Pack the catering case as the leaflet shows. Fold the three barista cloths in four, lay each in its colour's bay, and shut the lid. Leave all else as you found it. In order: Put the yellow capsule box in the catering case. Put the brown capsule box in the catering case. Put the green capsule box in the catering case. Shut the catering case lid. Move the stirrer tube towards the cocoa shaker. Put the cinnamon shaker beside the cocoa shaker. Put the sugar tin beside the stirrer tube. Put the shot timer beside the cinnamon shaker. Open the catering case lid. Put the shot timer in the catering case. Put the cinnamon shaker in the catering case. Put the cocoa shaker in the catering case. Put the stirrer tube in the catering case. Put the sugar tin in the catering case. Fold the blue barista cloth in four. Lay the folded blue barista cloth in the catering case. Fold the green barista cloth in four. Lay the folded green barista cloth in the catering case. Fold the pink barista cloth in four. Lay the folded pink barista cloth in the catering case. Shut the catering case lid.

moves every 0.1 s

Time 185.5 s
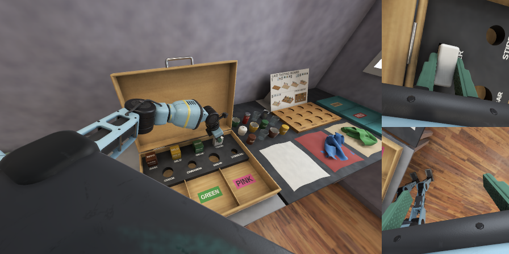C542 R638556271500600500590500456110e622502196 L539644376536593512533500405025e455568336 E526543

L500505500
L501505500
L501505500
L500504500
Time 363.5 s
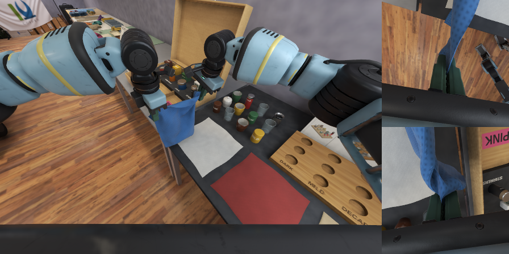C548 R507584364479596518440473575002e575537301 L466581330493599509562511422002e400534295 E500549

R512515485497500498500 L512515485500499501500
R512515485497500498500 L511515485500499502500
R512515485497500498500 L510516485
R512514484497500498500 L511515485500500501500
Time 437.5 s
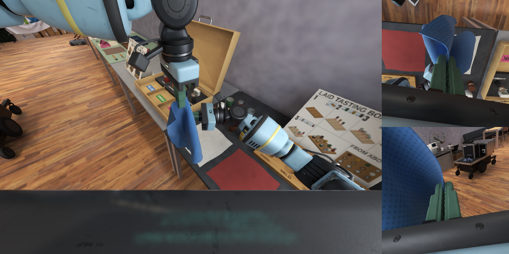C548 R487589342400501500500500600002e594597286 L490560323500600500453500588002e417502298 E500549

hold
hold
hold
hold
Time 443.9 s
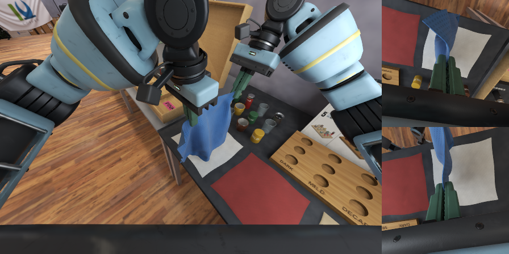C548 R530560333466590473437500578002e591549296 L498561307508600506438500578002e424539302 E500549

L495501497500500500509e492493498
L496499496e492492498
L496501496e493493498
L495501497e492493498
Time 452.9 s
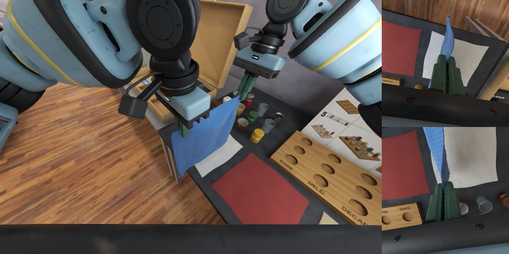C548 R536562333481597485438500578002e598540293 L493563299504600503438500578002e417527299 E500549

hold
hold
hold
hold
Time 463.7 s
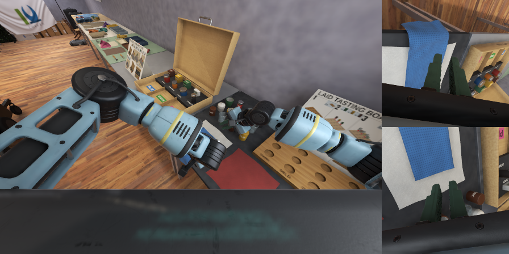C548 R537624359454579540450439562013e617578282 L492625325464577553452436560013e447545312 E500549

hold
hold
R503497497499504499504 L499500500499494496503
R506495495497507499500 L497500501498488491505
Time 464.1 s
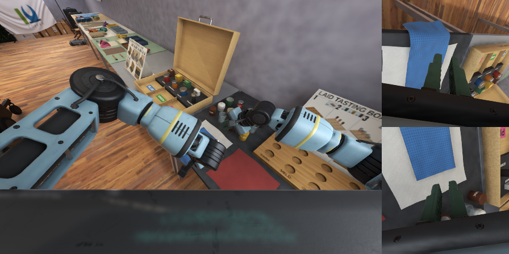C548 R537623358454579541451439563013e617577282 L492624324465577553451437559013e445545312 E500549

R506494494496508500500 L497500502498485489500
R506496494496508500500 L497500502499485489500
R506497494496508499500 L497501502499486489500
R507496494496508499500 L497501501498486489505
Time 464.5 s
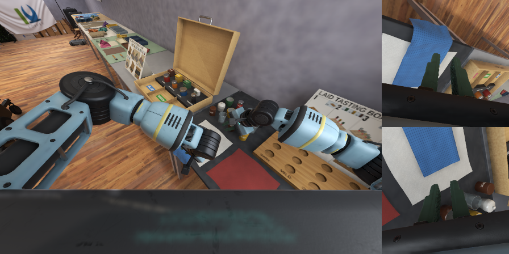C548 R540622355460582541459444572017e619576280 L491625325467584543429448548018e438548313 E500549

R507495493496507499500 L497500501498486489500
R507495493496507499500 L497500502498485489500
R507495493496508499500 L497500502498485489500
R507495494496508499505 L497500502498486489505
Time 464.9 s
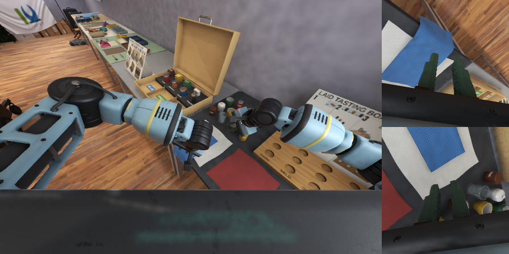C548 R544620352467585540468450580017e620575280 L489625326474591532411465529023e430550313 E500549

R506495494496508500500 L498500502499486489500
R506496493496508500500 L498501501499486490500
R507497492495508499500 L498501501498486490500
R506497492495507499500 L499500502498485489504
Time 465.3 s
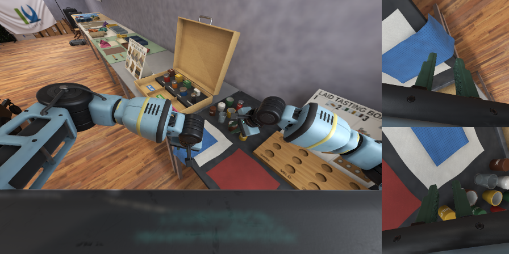C548 R546618349472588539477454586022e621574279 L488626326482595526403478512028e423553312 E500549

R506497493496507499500 L498500502498485489500
R507497493496508499500 L497501502498486489503
R507496493496508499500 L498500502498486489500
R507496493496508499500 L498500502498486489500
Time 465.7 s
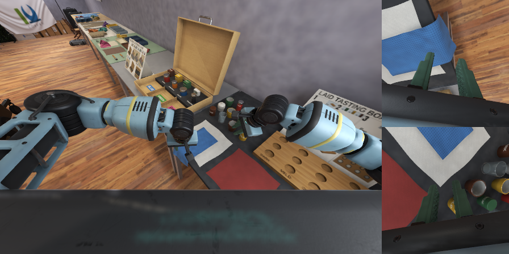C548 R549617346478591536488461591022e622573279 L487626327495598520401497487035e415557310 E500549

R507497493496508499500 L498499503499486489500
R506497492495508500504 L498499503499485489504
R506496492495508500500 L499500502498486489500
R506496492496508499500 L499500503498486489503
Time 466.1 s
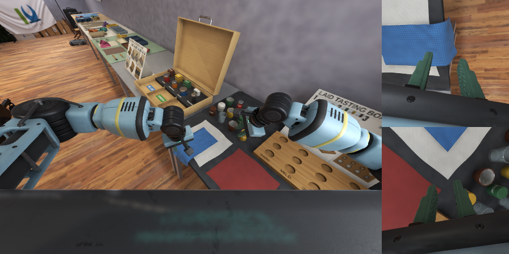C548 R552615342482593532499468595026e623572278 L487626328507598517407513466039e407560307 E500549

R506496493496507499500 L498500502498486489500
R506496493496507499500 L497500502498486489503
R507496493496508499500 L496503502499486489500
R506496492495508499500 L495506503500487489507e481508489
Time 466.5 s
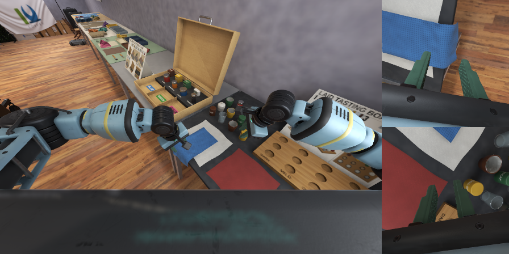C548 R555613339487595528510473596026e623571278 L486626329520596518420527446045e400564303 E500549

R506496492495508499500 L494510503504493488500
R506497493496508499500 L493513503509498486507
R506497492496507500500 L491516502511500485500
R505496492496507500505 L490518501512500486507
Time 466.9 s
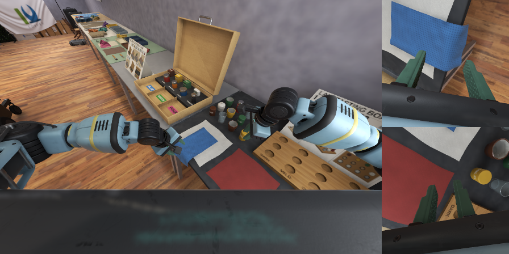C548 R558612335491597523521480596026e624570278 L482632331538588529431548445059e388571295 E500549

R506496493496508499500 L490519501512500486500
R506496493496508499500 L490519501512500486507
R506495493496508499500 L490518501512500485500
R507496492495508499500 L491518501511500485505
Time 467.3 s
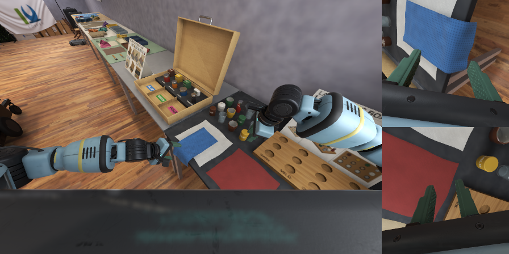C548 R560610333494598518531484594031e625569277 L479639331553574542442567454073e378580281 E500549

R506496492495508499500 L492519501511500486500
R506496492496508499500 L494519502512500486500
R506496492496508499500 L495520503512500485500
R506496492496508500500 L496520503512500485504
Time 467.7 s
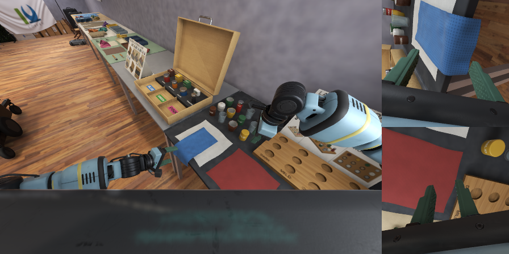C548 R563608329498599512544490589031e625568277 L475648332569549553461587469078e376593266 E500549

R506496492495508500500 L498520502512500486500
R506496493495507499504 L498520501512499486500
R506496493496507499500 L497521502511499486500
R506497492496508499500 L497522502511499486504
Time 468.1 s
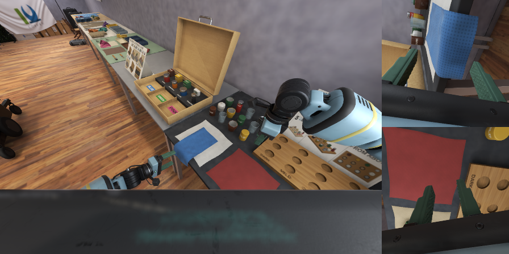C548 R565607326499600506553495585035e626567276 L475656332576527559479596483082e385612248 E500549

R506497492496508499500 L497521502512499485500
R506497493496507499500 L497520500511499486500
R504497495497504500500 L498512499507499491500
L500503500
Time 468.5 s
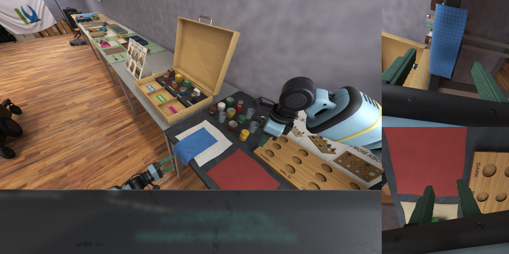C548 R568605322501600500562499579035e627566275 L473665333578502562499600499086e400622242 E500549

R499500500500500500503
hold
R500500500500500500496
hold
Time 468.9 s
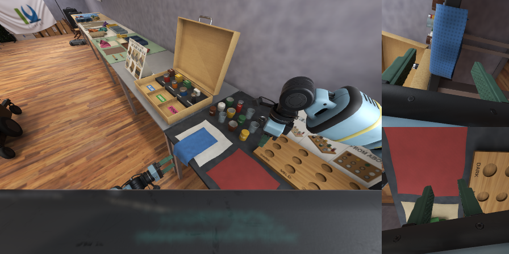C548 R568605322501600500562500578038e627566276 L473665333578500562500600500086e401622242 E500549

R500500500
hold
hold
L505500503
L511499507
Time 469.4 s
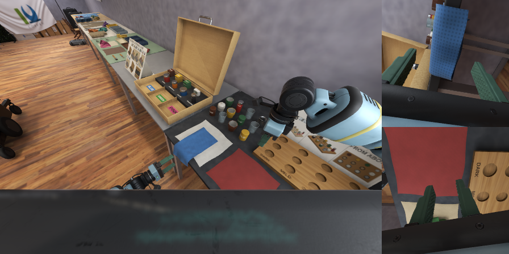C548 R568605322501600500562500578033e627566276 L474665333578500562500600500086e401622242 E500549

L513499508
L512499508
L513499509
L514499509
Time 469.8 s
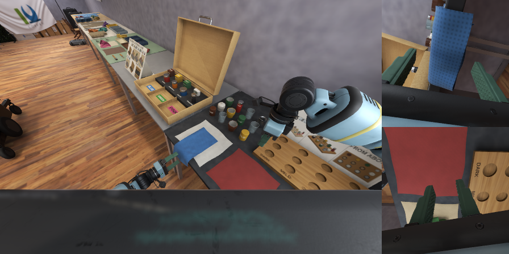C548 R568605322501600500562500578033e627566276 L480665337578500562500600500086e405623246 E500549

L513499509
L513500509
L513500509
L512499508
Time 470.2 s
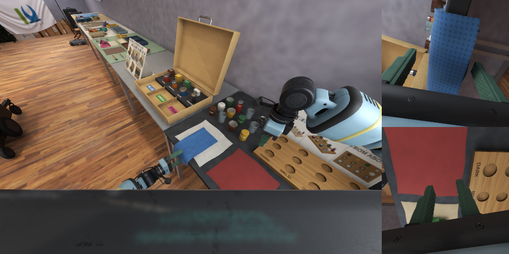C548 R568605322501600500562500578033e627566276 L486665341578500562500600500086e410624250 E500549

L507500504
hold
hold
hold
L499498501
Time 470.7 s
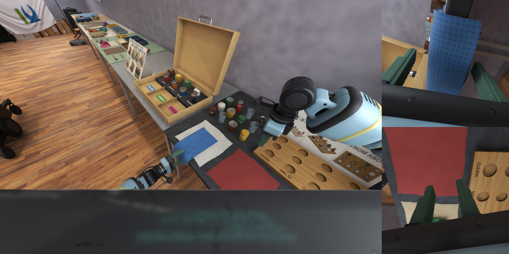C548 R568605322501600500562500578033e627566276 L487665342578500562500600500086e411624251 E500549

L498496501
L498494500
L498495500
L498495500
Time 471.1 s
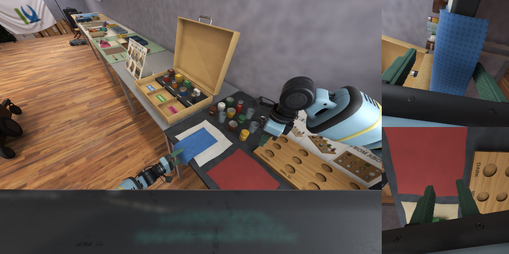C548 R568605322500600500562500578033e627566276 L487663342578500562500600500086e410623250 E500549

L498495499500500500503
L497497498
L496498498500500500493
L495498497
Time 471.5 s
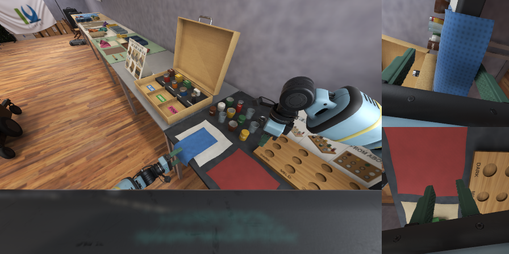C548 R568605322500600500562500578033e627566276 L485661342578500562500600500089e408623250 E500549

L495499497500500500497
L496499496
L496498496500500499496
L496497497
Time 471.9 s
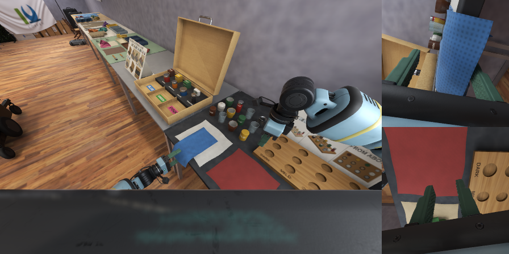C548 R568605322500600500562500578033e627566276 L483660340578500562500600500076e405623248 E500549

L496497497500500500488
L496498497
L495498497500500500465
L496498497
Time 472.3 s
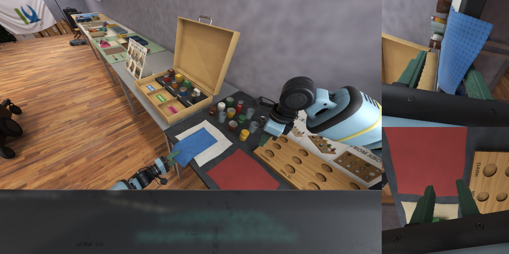C548 R568605322500600500562500578033e627566276 L482659339578500562500600500057e403622246 E500549

L497499497
hold
L499500500
hold
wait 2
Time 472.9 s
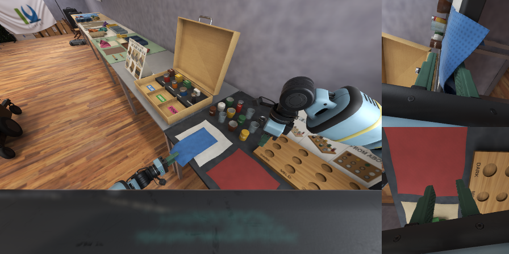C548 R568605322501600500562500578033e627566276 L480659338578500562500600500029e402622245 E500549

L502502501500500500520
L504504502500500500538
L505505502
L505506502500500501530
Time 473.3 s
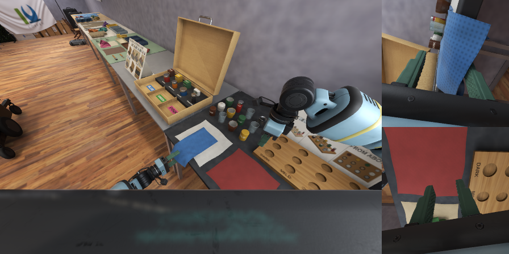C548 R568605322501600500562500578033e627566276 L482661339578500562500600500066e404623246 E500549

L504506502
L504506502500499500508
L504506503
L504506503500500500507
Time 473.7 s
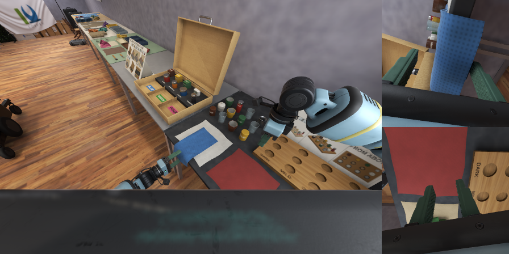C548 R568605322501600500562500578033e627566276 L484663340578500563500600500087e408624248 E500549

L503506503
L504505503
L505503503
L505501504
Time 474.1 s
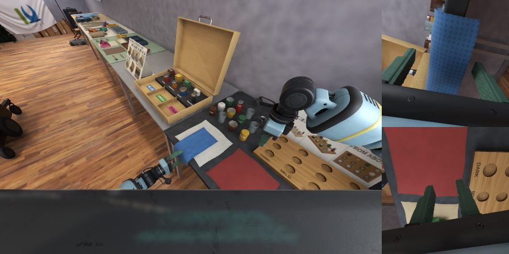C548 R568605322501600500562500578033e627566276 L485665341578500563500600500088e410624249 E500549

L505501504
L505500504
L504500502
L501500501
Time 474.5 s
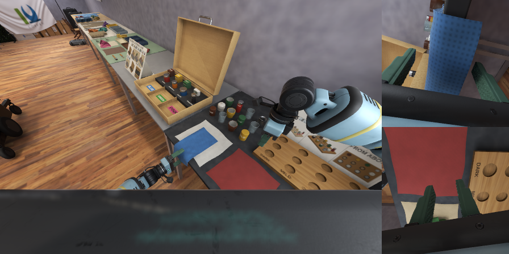C548 R568605322501600500562500578033e627566276 L488665342578500563500600500088e412624251 E500549

hold
hold
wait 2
L502500502
L504500504
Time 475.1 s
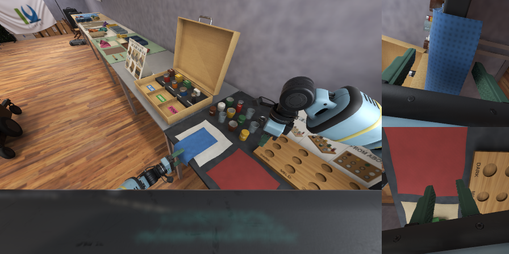C548 R568605322501600500562500578033e627566276 L488665343578500563500600500088e413624251 E500549

L505499504
L504499504
L504500504
L504500503
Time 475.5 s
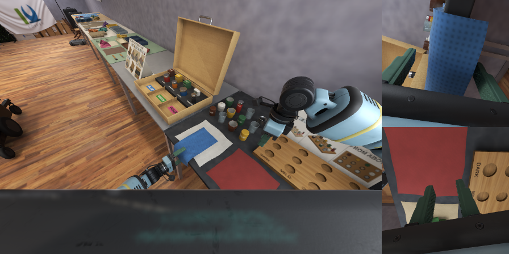C548 R568605322501600500562500578033e627566276 L490665345578500563500600500088e414624253 E500549

L502500502
hold
hold
L500500500500501499500
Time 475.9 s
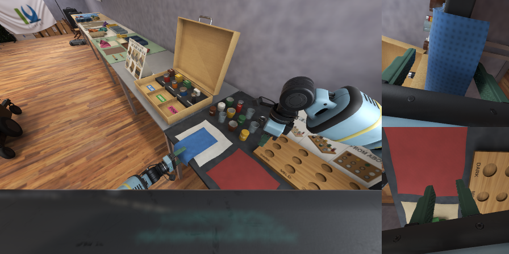C548 R568605322501600500562500578033e627566276 L490665345578500563500600500088e415624254 E500549

hold
L500500500500500500500
hold
hold
